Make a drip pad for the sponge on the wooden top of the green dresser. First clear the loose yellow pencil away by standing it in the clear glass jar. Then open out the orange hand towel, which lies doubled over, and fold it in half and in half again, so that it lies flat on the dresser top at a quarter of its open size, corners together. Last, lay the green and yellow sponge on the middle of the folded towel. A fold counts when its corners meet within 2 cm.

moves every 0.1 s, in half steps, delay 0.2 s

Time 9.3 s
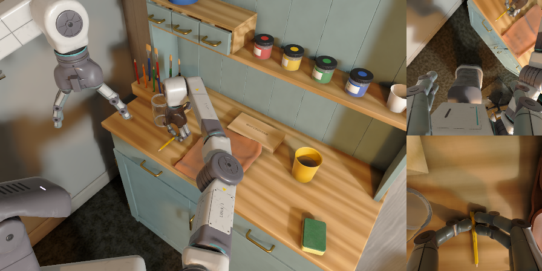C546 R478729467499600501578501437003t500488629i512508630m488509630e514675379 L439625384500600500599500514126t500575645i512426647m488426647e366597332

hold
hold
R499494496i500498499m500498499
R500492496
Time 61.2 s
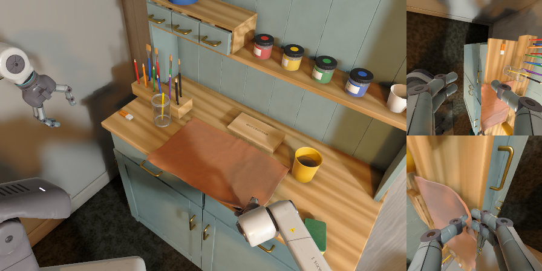C546 R537720378504580560460557428000t500483645i512501646m488499646e574674257 L396666432521594527557465575061t500539645i512462647m488461647e330620339

hold
hold
R496486501499496498500t500504499i500497499m500497499
R494474507499494496500t500505499
R490458517497488493500
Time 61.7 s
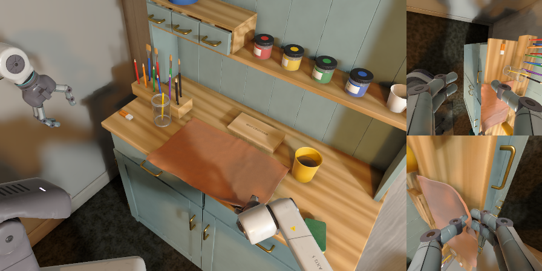C546 R537719379504580560460557428000t500483645i512501646m488499646e574674258 L396666432521594527557465575061t500539645i512462647m488461647e330620338

R483446522496480489500i500497498m500496498
R479442523494472485500i500496498e526492565
R479442523491468484500
R480448521491468482500
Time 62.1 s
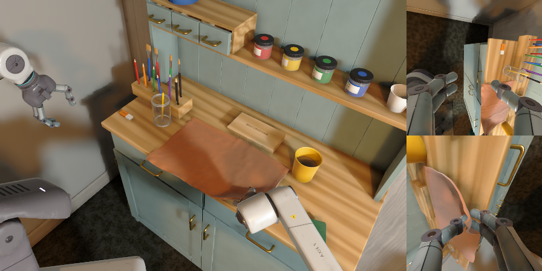C546 R534710383502581558473557422000t500484645i512500646m488499646e579672268 L396666432521594527557465575061t500539645i512462647m488461647e330620339

R476450520493466481500
R472454522493466481500
R471456525493466481500
R466460529493466481500
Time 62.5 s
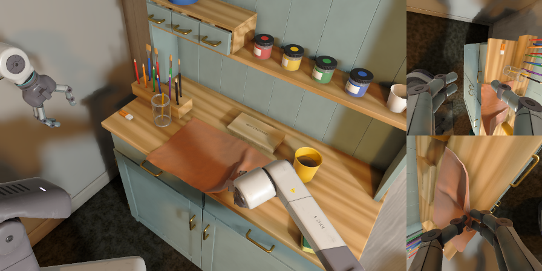C546 R530701387500584554497554416000t500484645i512500646m488499646e582670279 L396666432521594527557465575061t500539645i512462647m488461647e330619338

R459460532493466481500
R457464532493466481500
R458466534493466481500
R456470535493466483500
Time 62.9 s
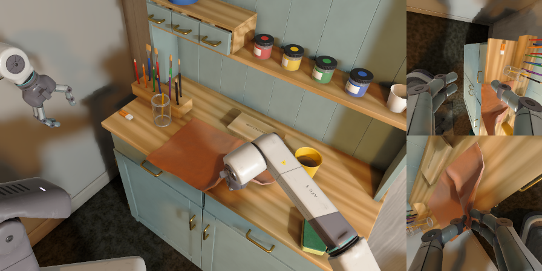C546 R522691395498588547530546416000t500484645i512500646m488499646e584663302 L396666432521594527557465575061t500539645i512462647m488461647e330619338

R450472537493466481500
R448478538493466481500
R445484539493466481500
R443486540493466481500e465474590
